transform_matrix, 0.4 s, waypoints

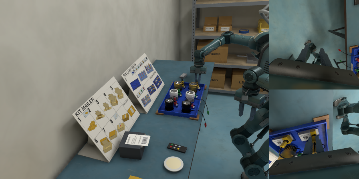R 452 -263 855, 5 21 -98, -97 26 0, 12. L 310 335 979, 0 0 -100, 70 -71 0, 39. Base. Camera 656 1213 1605, 16 -87 -47, -99 -13 -10
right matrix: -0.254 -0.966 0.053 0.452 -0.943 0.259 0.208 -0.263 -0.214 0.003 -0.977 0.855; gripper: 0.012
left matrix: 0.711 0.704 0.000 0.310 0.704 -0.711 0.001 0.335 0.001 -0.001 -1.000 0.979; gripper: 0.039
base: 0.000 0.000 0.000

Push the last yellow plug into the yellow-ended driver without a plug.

right matrix: -0.254 -0.966 0.052 0.452 -0.944 0.259 0.205 -0.263 -0.212 0.002 -0.977 0.852; gripper: 0.000
left matrix: 0.711 0.704 0.000 0.310 0.704 -0.711 0.002 0.335 0.001 -0.001 -1.000 0.979
